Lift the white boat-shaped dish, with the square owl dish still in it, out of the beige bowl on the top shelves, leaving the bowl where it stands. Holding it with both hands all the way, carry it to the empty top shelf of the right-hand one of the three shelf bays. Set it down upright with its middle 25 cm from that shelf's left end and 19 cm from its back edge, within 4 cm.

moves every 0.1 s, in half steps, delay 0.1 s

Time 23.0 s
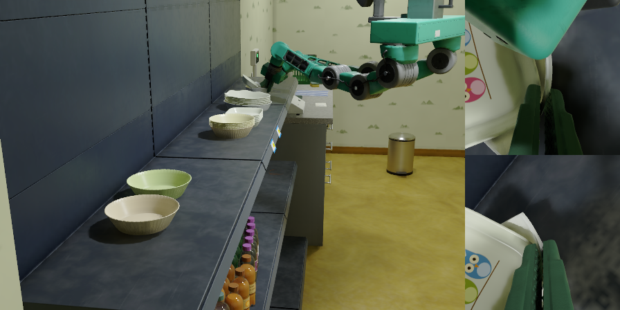C516 R531619975433559544568527568011e657592904 L538622943476587543578544455006e607588841

R502504502500502498500
L500502502502498500500
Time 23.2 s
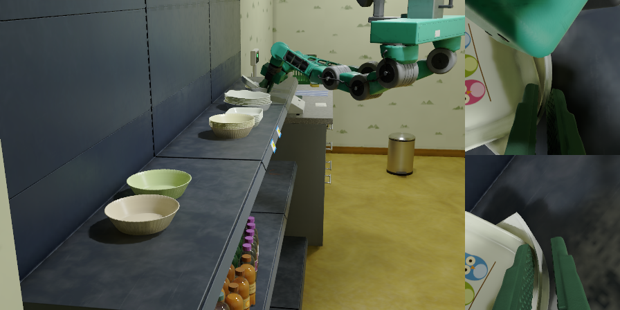C516 R531620975433560544569527567023e657592905 L537622943475587543578545456019e607588841

hold
hold
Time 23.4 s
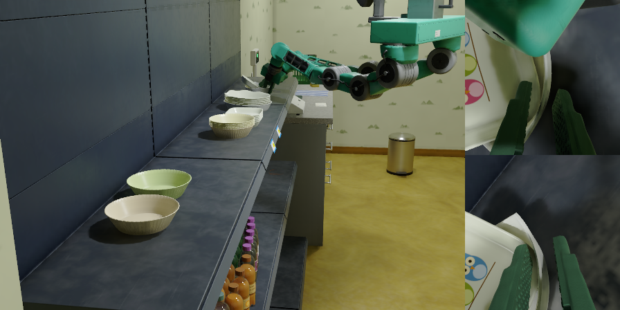C516 R531619975433560544569527567023e657591904 L537622943475586544578545457023e607589841

R502494498 L502490498
R508482496 L504478494
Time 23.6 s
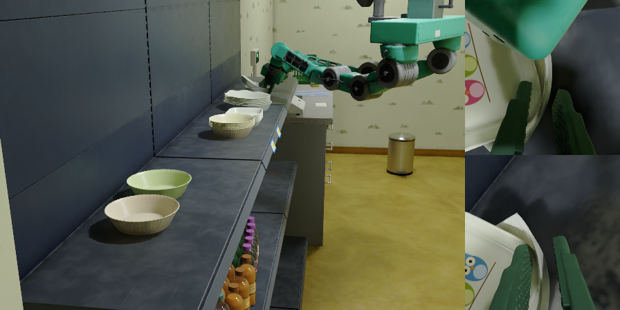C516 R531619975434560544569527567023e657592904 L537622943475586544578545457023e607589841

R516466489 L506460490
R525452485 L509444484
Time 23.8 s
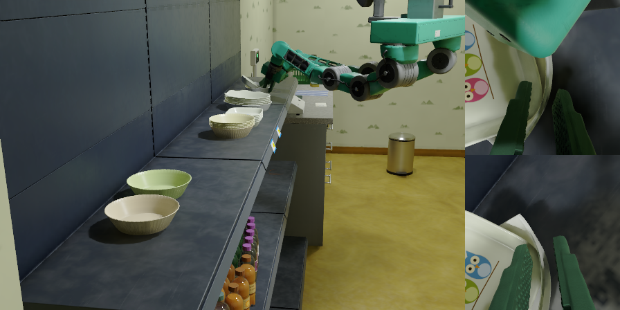C516 R533616974433560544569527567023e658593904 L538618943475586544578545457023e607588840

R541444476 L519432471
R563442469 L530426455
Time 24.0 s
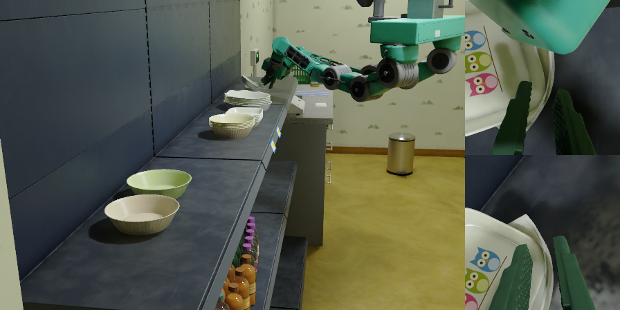C516 R536610972433560544569527567023e660597903 L539611940475586544578545457023e608588840

R580448462 L539430444
R590452460 L545432438
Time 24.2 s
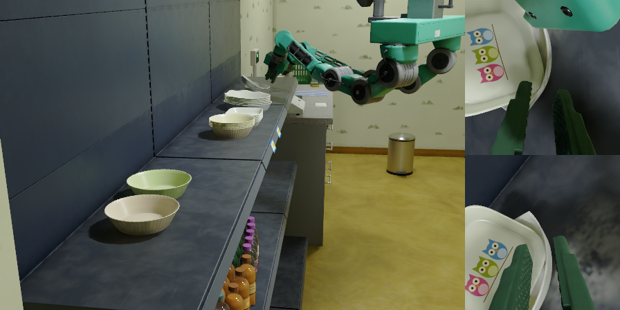C516 R544605968433560544569527568023e664603901 L543604935474586544578545457023e609590837

R582458464 L543440444
R565468471e522526491 L534452454e515502479
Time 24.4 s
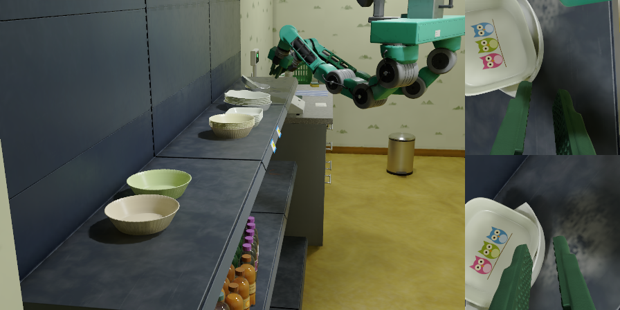C516 R552601965433560544569527568023e668608899 L547598929474586544578546457023e611592835

R541480482e520514491 L521472471e508498490
R520490491e510506496 L509486486e506494494
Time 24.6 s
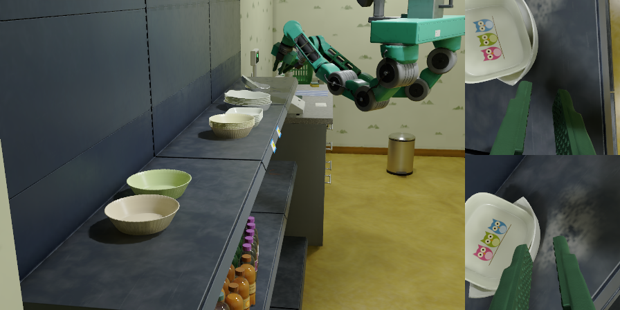C516 R557598962433560544569527567023e671610898 L550595926475586544578545457023e612592833

hold
hold
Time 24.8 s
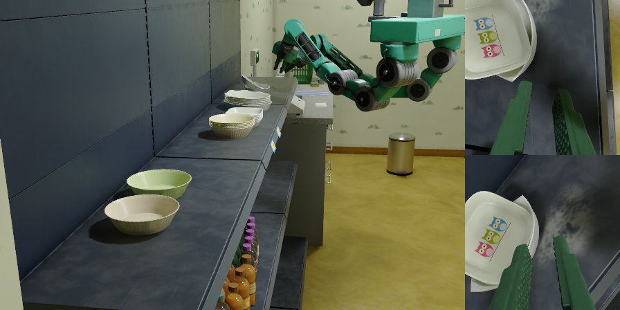C516 R558598962433560544569527567023e671611898 L550594925475586544578545457023e612592833

hold
hold
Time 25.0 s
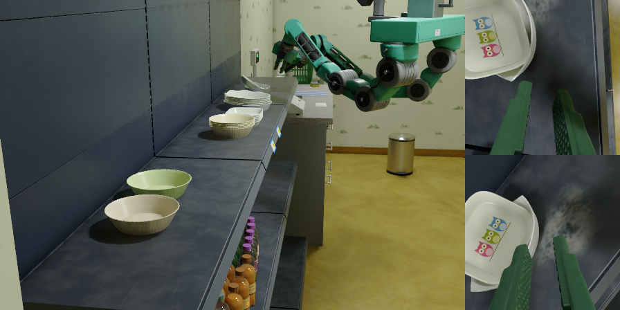C516 R558598962433560544569527567023e671610898 L550594925475586544578545457023e612592833

hold
L502502500
hold
L502502500
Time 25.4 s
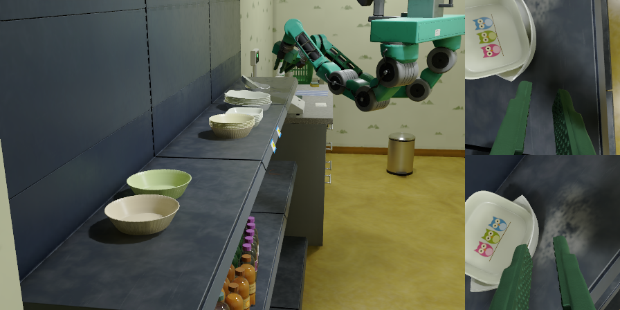C516 R558598962434560544569527567023e671610898 L550594925475586544578545457023e612592833

hold
hold
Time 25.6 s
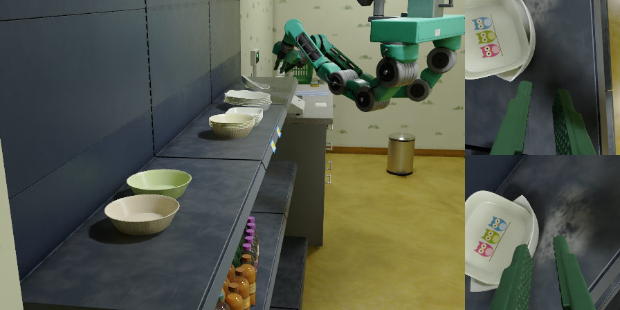C516 R558598962434560544569527567023e671610898 L550594925475586544578545457023e612592833

hold
hold
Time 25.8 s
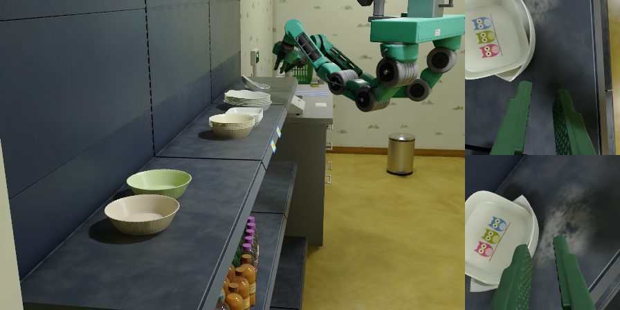C516 R558598962434560544569527567023e671610898 L550594925475586544578545457023e612592833

hold
hold
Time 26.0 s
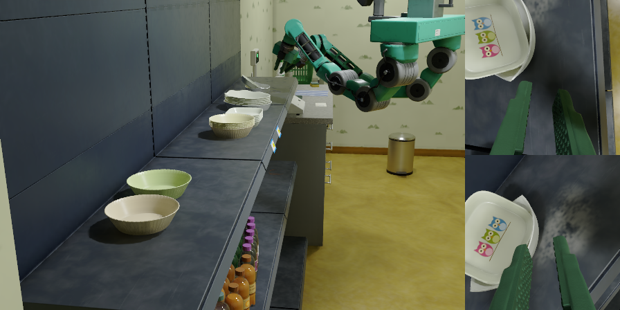C516 R558598962434560544569527567023e671610898 L550594925475586544578545457023e612592833

hold
hold
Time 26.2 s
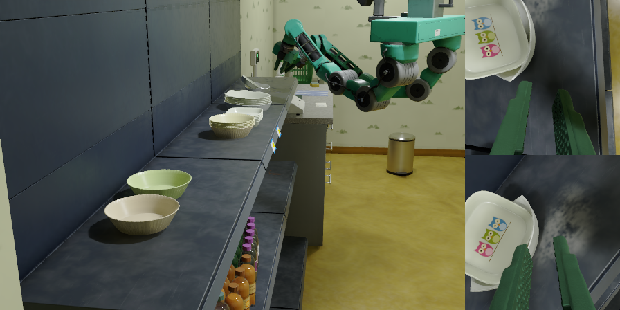C516 R558598962434560544569527567023e671610898 L550594925475586544578545457023e612592833

done
